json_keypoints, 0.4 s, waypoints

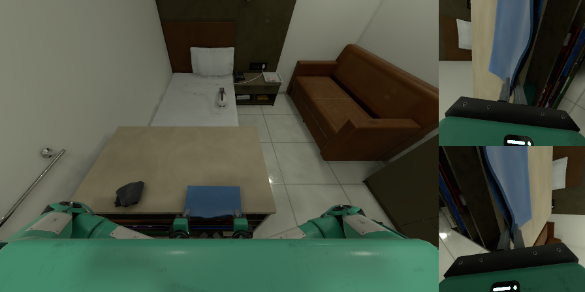R 312 -76 830, 81 0 -59, 59 0 81, 8. L 312 138 829, 80 0 -59, -59 0 -80, 9. Base. Head 0 50. Camera 130 0 1505, 64 0 -77, 0 -100 0
{"right": {"points": [215.2, -75.7, 900.8, 303.7, -75.6, 818.7, 320.1, -75.7, 840.9]}, "left": {"points": [215.8, 138.5, 900.3, 303.8, 138.2, 817.5, 321.0, 138.3, 840.7]}, "base": [0.0, 0.0, 0.000], "head": [0.000, 0.872]}

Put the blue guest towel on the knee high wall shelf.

{"right": {"points": [219.1, -75.6, 911.4, 306.5, -75.7, 828.3, 321.3, -75.7, 847.3]}, "left": {"points": [218.5, 138.5, 911.2, 306.1, 138.2, 828.0, 322.8, 138.3, 850.2]}, "head": [0.000, 0.867]}
